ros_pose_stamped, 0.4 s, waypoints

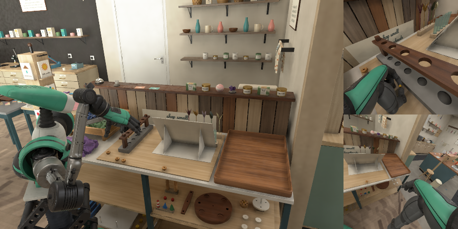R 362 -342 504, -1 26 -97, 100 0 -1, 96, tips 15 -12 123, 21 106 124, 4 106 125, -13 107 122, -28 104 102. L 470 489 45, 18 -39 -91, -91 -42 0, 0, tips 18 -35 106, 19 -54 108, 6 -43 70, -9 -40 62, -21 -40 56. Base. Camera 303 -1188 924, 28 87 -40, 95 -32 -5
right_pose: {position: {x: 0.3620, y: -0.3424, z: 0.5044}, orientation: {x: -0.700, y: -0.702, z: -0.091, w: 0.095}}
right_gripper: {position: 0.0960}
right_thumb: {thumb_x: 0.0150, thumb_y: -0.0120, thumb_z: 0.1231}
right_index: {index_x: 0.0211, index_y: 0.1057, index_z: 0.1242}
right_middle: {middle_x: 0.0040, middle_y: 0.1062, middle_z: 0.1253}
right_ring: {ring_x: -0.0125, ring_y: 0.1067, ring_z: 0.1216}
right_little: {little_x: -0.0281, little_y: 0.1044, little_z: 0.1022}
left_pose: {position: {x: 0.4696, y: 0.4895, z: 0.0454}, orientation: {x: 0.824, y: -0.523, z: 0.182, w: 0.118}}
left_gripper: {position: 0.0000}
left_thumb: {thumb_x: 0.0177, thumb_y: -0.0349, thumb_z: 0.1058}
left_index: {index_x: 0.0190, index_y: -0.0543, index_z: 0.1080}
left_middle: {middle_x: 0.0065, middle_y: -0.0434, middle_z: 0.0699}
left_ring: {ring_x: -0.0095, ring_y: -0.0401, ring_z: 0.0619}
left_little: {little_x: -0.0209, little_y: -0.0398, little_z: 0.0559}
base: {forward: 0.0000, left: 0.0000, turn_left: 0.000}

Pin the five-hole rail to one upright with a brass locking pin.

right_pose: {position: {x: 0.3619, y: -0.3426, z: 0.5044}, orientation: {x: -0.700, y: -0.702, z: -0.091, w: 0.095}}
right_thumb: {thumb_x: 0.0149, thumb_y: -0.0119, thumb_z: 0.1231}
right_index: {index_x: 0.0211, index_y: 0.1056, index_z: 0.1242}
right_middle: {middle_x: 0.0039, middle_y: 0.1062, middle_z: 0.1253}
right_ring: {ring_x: -0.0126, ring_y: 0.1067, ring_z: 0.1216}
left_pose: {position: {x: 0.4690, y: 0.4902, z: 0.0516}, orientation: {x: 0.824, y: -0.523, z: 0.182, w: 0.118}}
left_thumb: {thumb_x: 0.0177, thumb_y: -0.0399, thumb_z: 0.1037}
left_index: {index_x: 0.0201, index_y: -0.0485, index_z: 0.1049}
left_middle: {middle_x: 0.0065, middle_y: -0.0434, middle_z: 0.0654}
left_ring: {ring_x: -0.0095, ring_y: -0.0406, ring_z: 0.0577}
left_little: {little_x: -0.0209, little_y: -0.0401, little_z: 0.0533}
